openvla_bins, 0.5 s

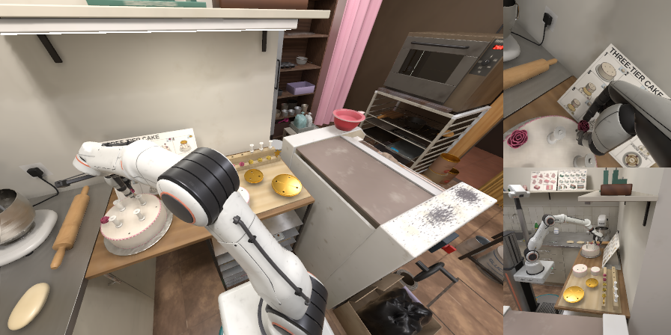R -525 98 723, -1 74 67, -53 -57 63, 11, tips 21 43 176, 22 87 178, 10 64 89, -14 60 79, -31 59 72. Base. Camera 1599, 0 -75 -66

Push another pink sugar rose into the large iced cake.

128 133 134 128 128 128 0 128 128 128 128 128 128 128 128 128 128 128 128 128 128 128 128 128 128
